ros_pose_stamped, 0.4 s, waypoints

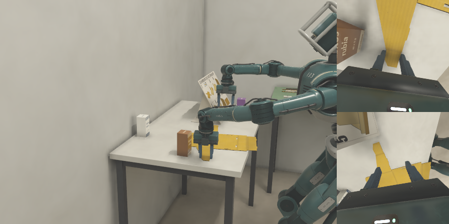R 526 -271 140, 0 13 -99, -100 0 0, 66. L 555 192 13, 1 -14 -99, -100 -6 0, 39. Base. Camera 301 1682 647, 27 -92 -27, -96 -28 -1
right_pose: {position: {x: 0.5261, y: -0.2709, z: 0.1400}, orientation: {x: -0.704, y: 0.707, z: 0.048, w: 0.048}}
right_gripper: {position: 0.0665}
left_pose: {position: {x: 0.5549, y: 0.1915, z: 0.0133}, orientation: {x: 0.727, y: -0.683, z: 0.051, w: 0.048}}
left_gripper: {position: 0.0388}
base: {forward: 0.0000, left: 0.0000, turn_left: 0.000}

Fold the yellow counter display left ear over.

right_pose: {position: {x: 0.5266, y: -0.2707, z: 0.1398}, orientation: {x: -0.704, y: 0.707, z: 0.048, w: 0.047}}
left_pose: {position: {x: 0.5452, y: 0.1923, z: 0.0143}, orientation: {x: 0.697, y: -0.714, z: 0.050, w: 0.050}}
left_gripper: {position: 0.0344}
base: {forward: -0.0002, left: -0.0002, turn_left: 0.000}
